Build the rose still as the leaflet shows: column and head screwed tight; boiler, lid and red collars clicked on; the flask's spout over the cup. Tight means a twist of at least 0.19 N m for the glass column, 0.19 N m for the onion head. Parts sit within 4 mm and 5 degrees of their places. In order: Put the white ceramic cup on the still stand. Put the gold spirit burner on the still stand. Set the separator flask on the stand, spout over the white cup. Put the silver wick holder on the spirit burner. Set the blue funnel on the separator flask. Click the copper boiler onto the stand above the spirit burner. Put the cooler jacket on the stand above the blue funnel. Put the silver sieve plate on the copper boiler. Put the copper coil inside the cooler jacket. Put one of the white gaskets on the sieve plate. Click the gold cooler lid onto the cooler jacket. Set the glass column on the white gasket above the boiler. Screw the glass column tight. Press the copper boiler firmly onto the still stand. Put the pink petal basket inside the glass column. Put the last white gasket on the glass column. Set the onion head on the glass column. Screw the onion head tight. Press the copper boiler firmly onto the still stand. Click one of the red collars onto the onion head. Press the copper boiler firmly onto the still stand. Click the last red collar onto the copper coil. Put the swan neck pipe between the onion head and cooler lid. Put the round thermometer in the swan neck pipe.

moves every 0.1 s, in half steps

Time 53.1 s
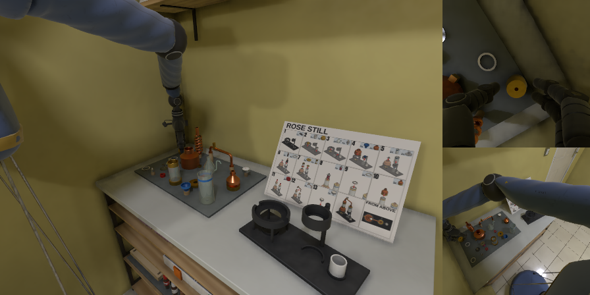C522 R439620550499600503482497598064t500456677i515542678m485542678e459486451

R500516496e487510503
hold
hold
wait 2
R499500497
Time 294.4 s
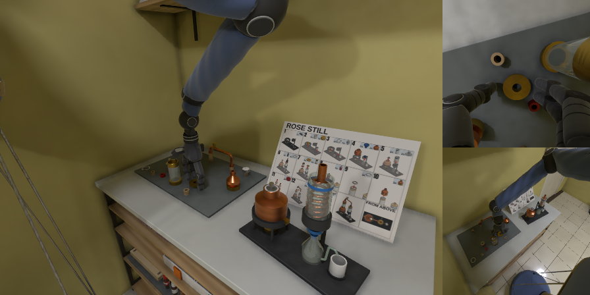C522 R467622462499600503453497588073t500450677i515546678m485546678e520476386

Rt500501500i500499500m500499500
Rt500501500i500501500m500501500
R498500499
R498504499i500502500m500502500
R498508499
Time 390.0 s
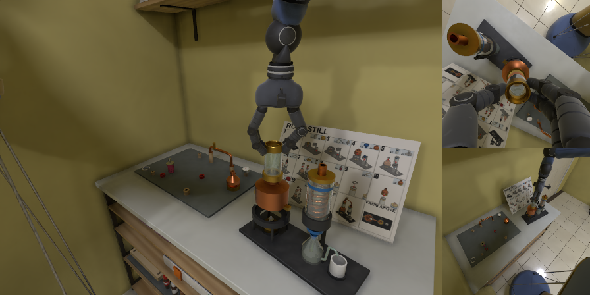C522 R534558391497600504402496521035t500471676i515529677m485529677e533447284

hold
R497498501
R497502501
R496508500
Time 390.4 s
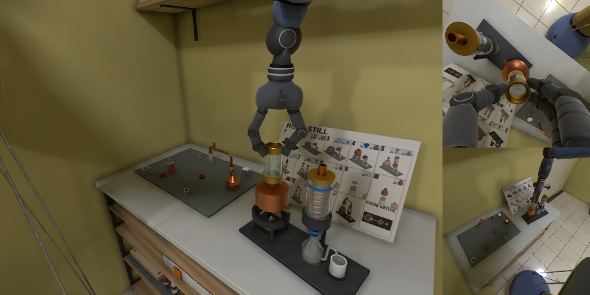C522 R534560391497600503402496521035t500471676i515529677m485529677e533448285

R496514500
R496516500
R496514500
R496510498
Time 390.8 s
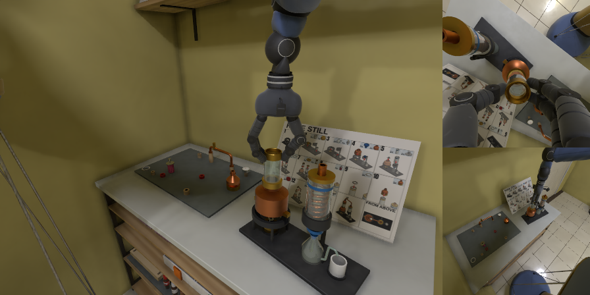C522 R534564391496600503402496521035t500471676i515529677m485529677e533450286

R496506498
hold
hold
hold
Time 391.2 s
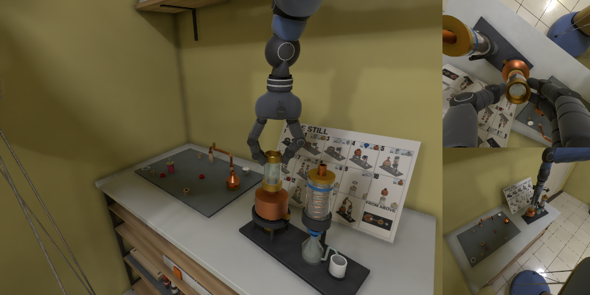C522 R534566391497600503402496521035t500471676i515529677m485529677e533450286

hold
hold
hold
hold
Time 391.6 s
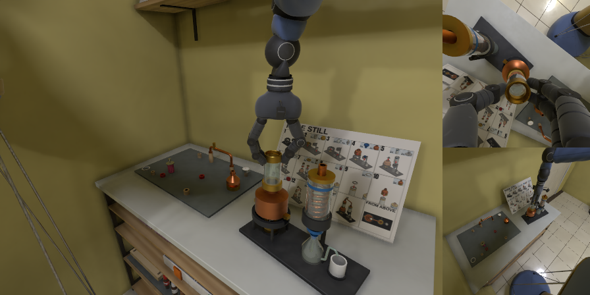C522 R534565391497600503402496521035t500471676i515529677m485529677e533450286

hold
hold
hold
hold
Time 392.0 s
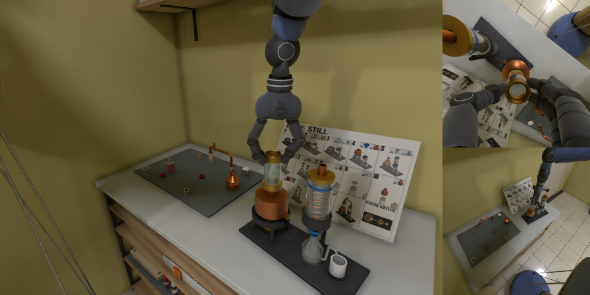C522 R534565391497600503402496521035t500471676i515529677m485529677e533450286

hold
hold
hold
R496494500
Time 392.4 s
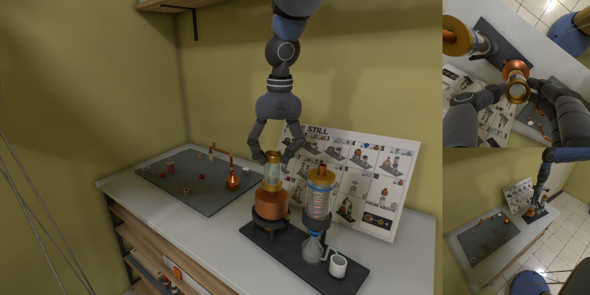C522 R534566391497600503402496521035t500471676i515529677m485529677e533450286

R497496501500502500500
R496498503
R497498501
R496500500
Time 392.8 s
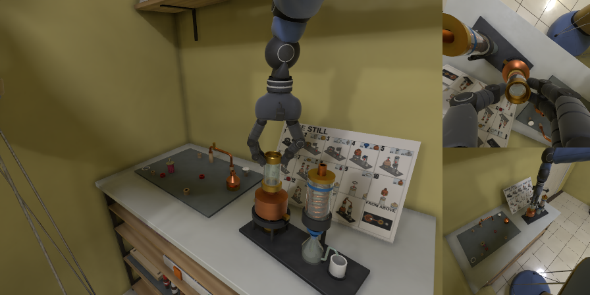C522 R534566391497600503403496522035t500471676i515529677m485529677e533451286

R496500498
R496500498
R496498498
R496498500
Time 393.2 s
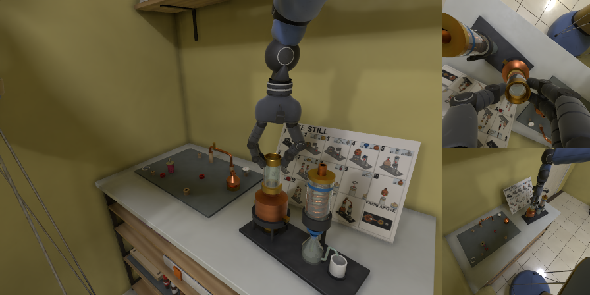C522 R534568391497600503403496522035t500471676i515529677m485529677e533451286

R497500501
R497502501
R497500501
R497500501
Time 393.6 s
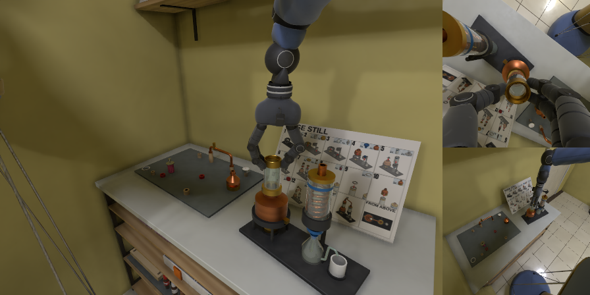C522 R534570391497600503402496522035t500471676i515529677m485529677e533452286

R497500501
R496500500
R496502500
R497504501
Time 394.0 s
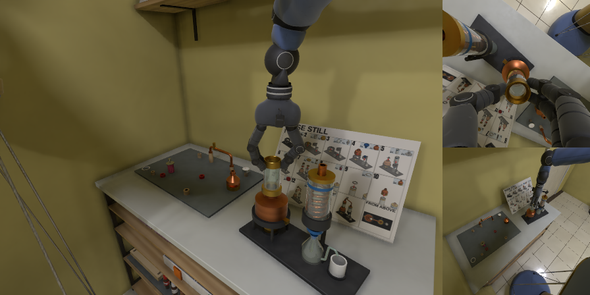C522 R534570391497600503402496522035t500471676i515529677m485529677e533452287

R498506499
R497494501
hold
hold
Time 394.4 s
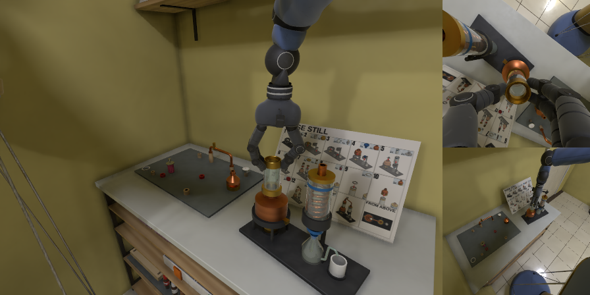C522 R534570391496600503402496522035t500471675i515529677m485529677e533452287

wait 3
R497498501
R497500501
hold
R497502501
R497504501
R497506501
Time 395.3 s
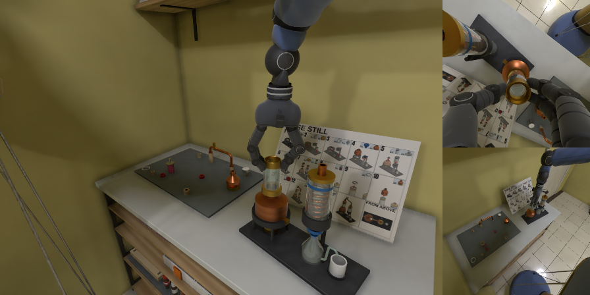C522 R534570391496600504402496522035t500472675i515529677m485529677e533452287

hold
R497508501
R497510501
R498510499
hold
hold
Rt500522492m500481494
R496510500
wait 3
R497506501
R498500499
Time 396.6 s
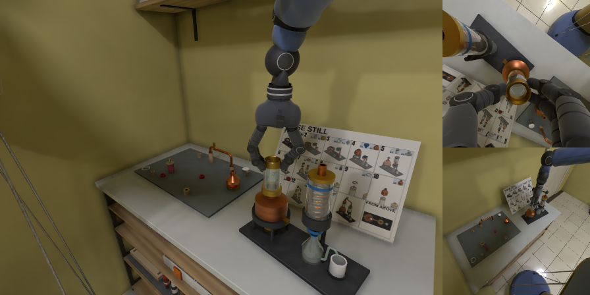C522 R534570391496600504402496522035t500472675i515529677m485529677e533452287

R498496499
R497494501
hold
hold
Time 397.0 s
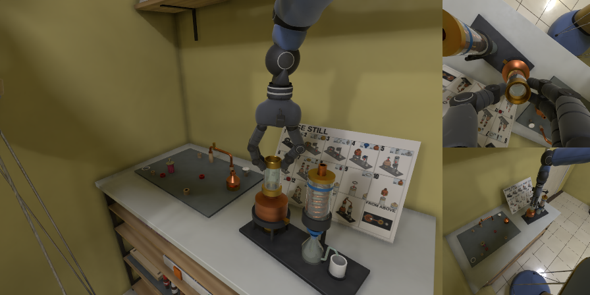C522 R534570391496600503402496522035t500471675i515529677m485529677e533452287

hold
R496492500
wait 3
R496496498t500514496i500488497m500489497
Rt500502500i500498500m500498500
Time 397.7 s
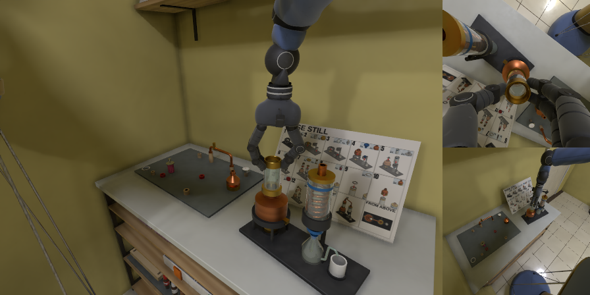C522 R534570391497600503402496522035t500471676i515529677m485529677e533452286

Rt500499500i500501500m500501500
Rt500498500i500502500m500502500
Rt500497500i500503500m500503500
Rt500493500i500506500m500506500
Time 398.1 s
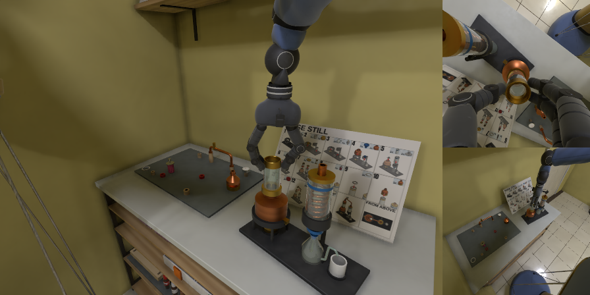C522 R534570391497600503402496522042t500468676i515532678m485533678e533452286

Rt500487500i500514500m500513500
R497498501i500511500
Ri500507500m500507500
hold
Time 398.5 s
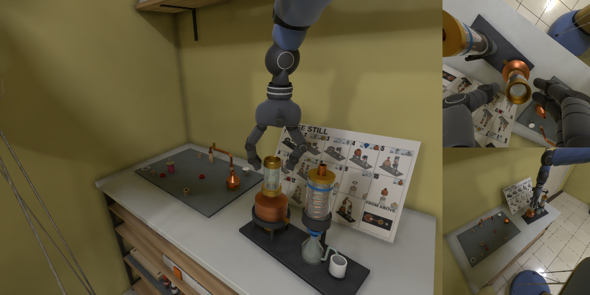C522 R534570391497600503402496522065t500456676i515543678m485544678e533452286

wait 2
R496498498501504498500
R496500498502510496500
R495500497504514497500
R494498499504518496500
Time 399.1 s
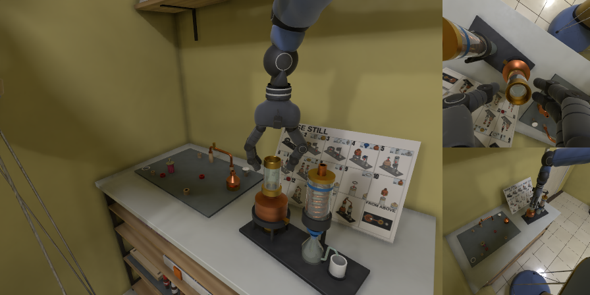C522 R534571391498600505404497528065t500456676i515543678m485544678e532452285

R496498498505522494500
R496498500508526493500
R494498499508528493500
R493498496508530493500
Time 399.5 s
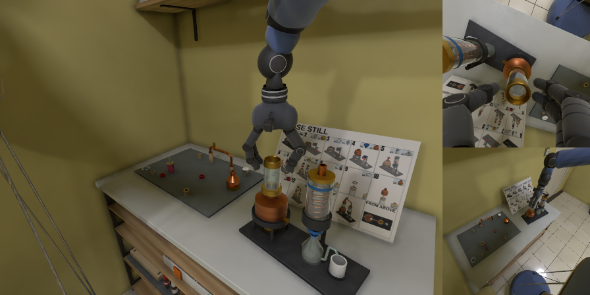C522 R534571391504599509411500545065t500456676i515543678m485544678e531453281

R495498497508530493500
R495498497508528493500
R496498500508528493500
R494498499508528493500
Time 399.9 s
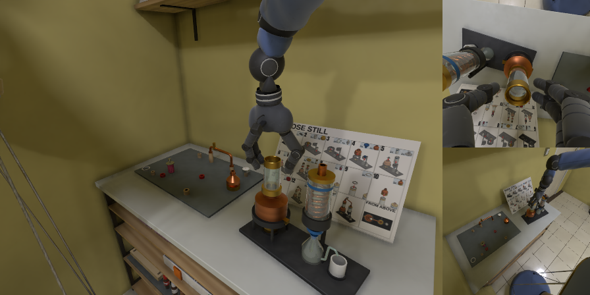C522 R533571391512598513423501563065t500456676i515543678m485544678e530453278

R494498499508528493500
R494498499508528493500t500498500i500501500m500501500
R492500498509528491500
R492502498508528488500t500497500i500503500m500502500
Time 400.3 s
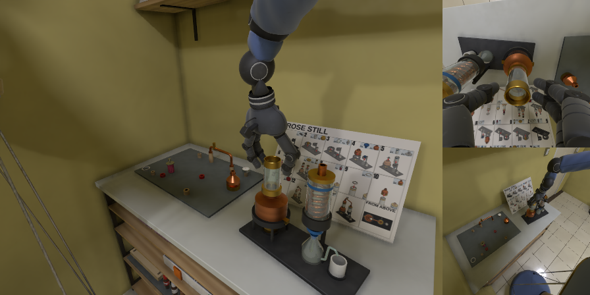C522 R533571391520597516438500578067t500454676i515544678m485544678e529454276

R491504500507526486500
R493506501507526486500t500497500i500504500m500503500e503506508
R493508501508524484500
R490508502506524483500t500497500i500503500m500504500
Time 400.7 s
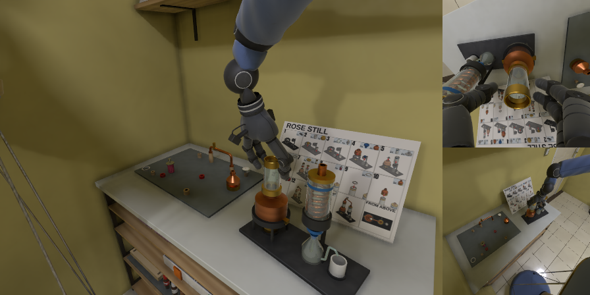C522 R532573391533593516454501589072t500452676i515547678m485546678e529456278

R489508499506524483500
R491508500506524483500t500496500i500504500m500504500
R490510502506524483500
R492512503506524483500t500496500i500504500m500504500
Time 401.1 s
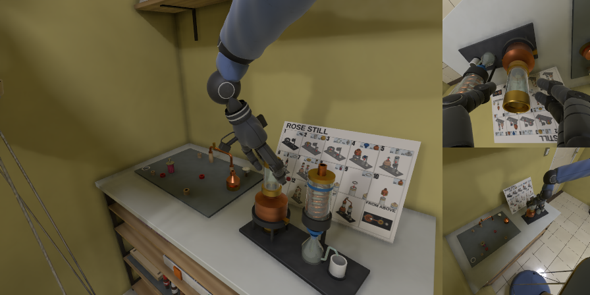C522 R531575391546588513471501596079t500448676i515550678m485550678e531461285

R492516503506520483500t500496500i500504500m500505500
R495524502506516483500i500504500
R496532500504512484500t500493500i500507500m500507500
R496538498502508487500t500497500i500504500m500503500
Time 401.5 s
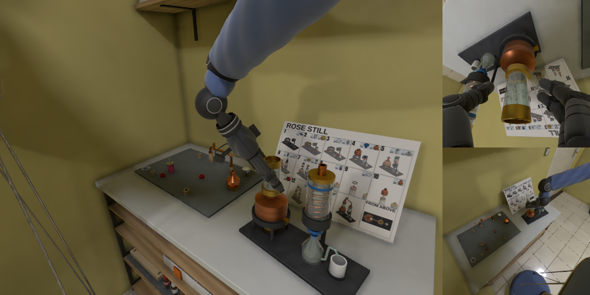C522 R531581391557581510483499599089t500444676i515555678m485555678e531468293

R497542501503504490500t500491500i500509500m500509500
R497544501503500490500t500497500i500503500m500503500e494514495
R497542501t500492500i500508500m500508500
R496540500502500496500
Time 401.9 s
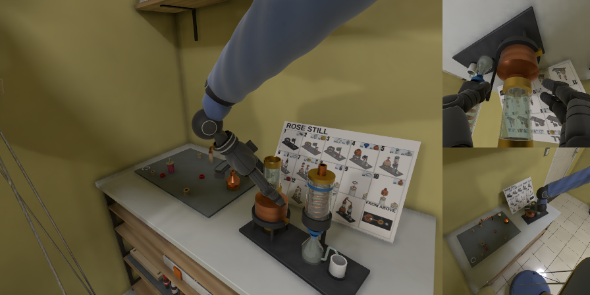C522 R532591391563577510485499599102t500437676i515561678m485561678e530473295

R496538500502500496500
R497532501
R494526499
R494518499
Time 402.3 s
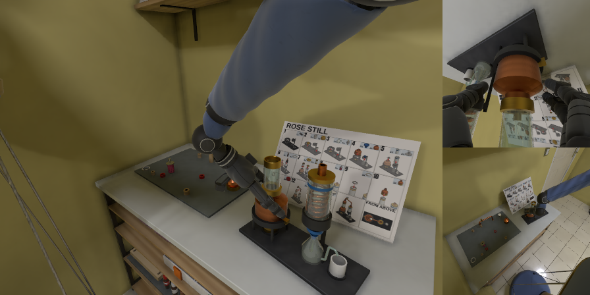C522 R532599391564576510485499599110t500433676i515566678m485566678e529476295

R495512502
R495508502
R496502500
R497498501
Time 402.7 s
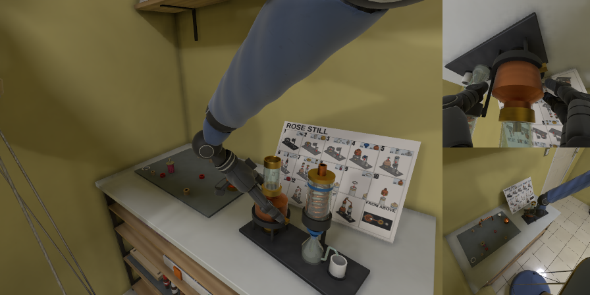C522 R532602391564576511485499599110t500433676i515566678m485566678e529476295

hold
hold
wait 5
R495494502
hold
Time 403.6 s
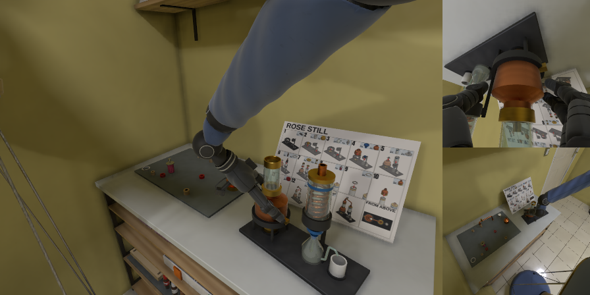C522 R532602391564576511485498599110t500433676i515566678m485566678e529476295

hold
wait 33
R495498502t500505500i500499500m500499500
R494498504t500510501i500496501m500496501
R494498504t500508500i500496500m500496500
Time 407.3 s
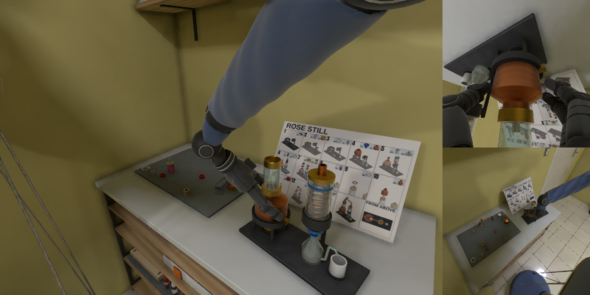C522 R531602391564576511485498599102t500439677i515564678m485564678e529476295

Rt500503500i500495500m500495500
Rt500499500i500496500m500496500
Ri500495500m500495500
Rt500501500i500495500m500495500
Rt500502500i500495500m500495500
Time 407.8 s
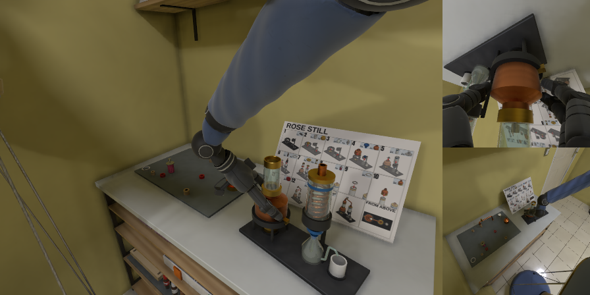C522 R531602391564576511485498599096t500440677i515558678m485558678e529477295

Rt500503500i500495500m500495500
Rt500503500i500495500m500495500
Rt500503500i500495500m500495500
Rt500501500i500499500m500499500
Rt500509500i500493500m500493500
Rt500517499i500487499m500487499
Rt500521499i500484499m500484499
hold
Rt500522498i500482498m500482498
R496498500t500521498
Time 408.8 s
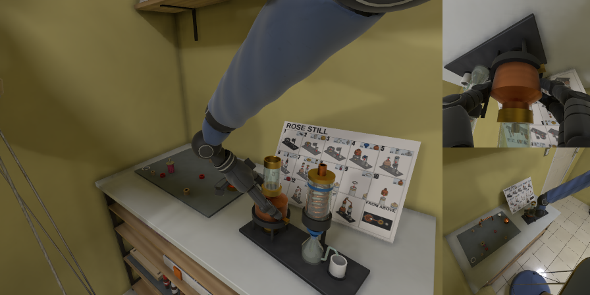C522 R531602391564576511485498599086t500444677i515553678m485553678e529477295

hold
R496500500
R496502500
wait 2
R495504502
R496506503
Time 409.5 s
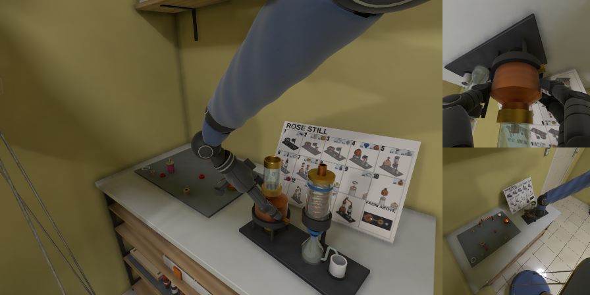C522 R531602391564576511485499599086t500444677i515552678m485552678e529477295

R497496501500500500500
hold
hold
hold
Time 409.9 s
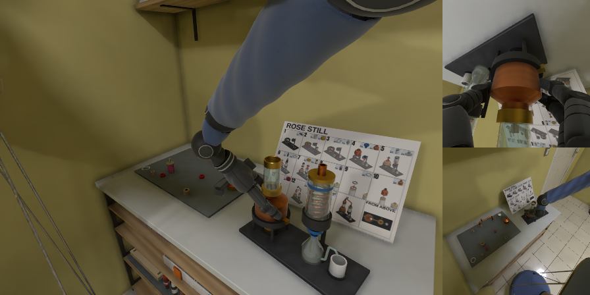C522 R531602391564576511485499599086t500444677i515552678m485552678e529477295

hold
hold
R496494503500498500500
hold
R497492501
R497490501
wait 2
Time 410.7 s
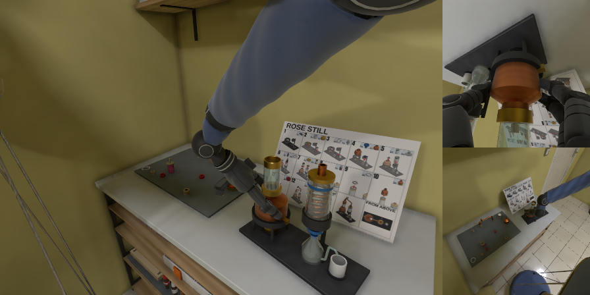C522 R531602391564576511485499599086t500444677i515552678m485552678e529477295

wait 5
R496494503
R496496503t500517499i500487499m500487499
Rt500506500i500496500m500496500
Rt500499500i500501500m500501500
R497496501t500498500i500502500m500502500
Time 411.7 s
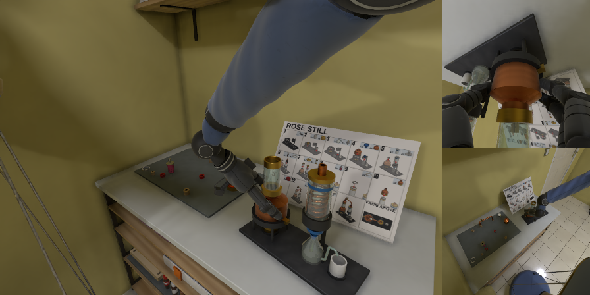C522 R531602391564576511485499599089t500442677i515553678m485554678e529477295

Rt500497500i500503500m500503500
Rt500496500i500504500m500504500
Rt500488500i500513500m500513500
Rt500491500m500511500
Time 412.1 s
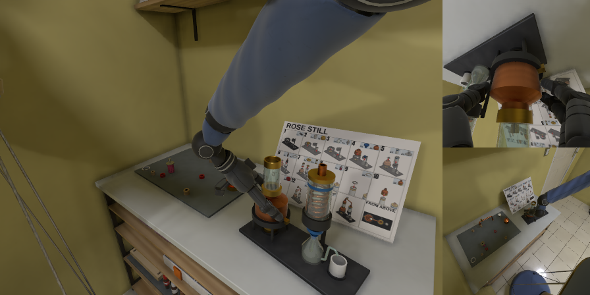C522 R531602391564576511484499599105t500434677i515561678m485562678e529477295

Rt500495500i500508500
hold
hold
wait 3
R491490500
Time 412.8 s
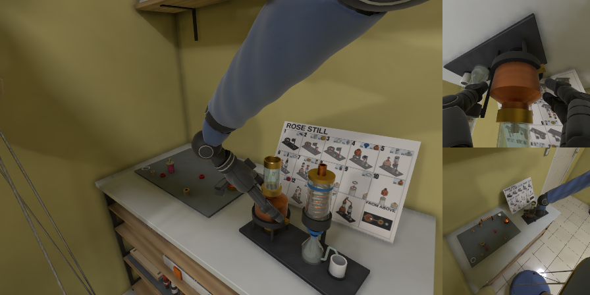C522 R531602391564576511484499599111t500432677i515566678m485566678e529477295

R487482500
R480474499
R475470497499500502500
R470464494500500504500
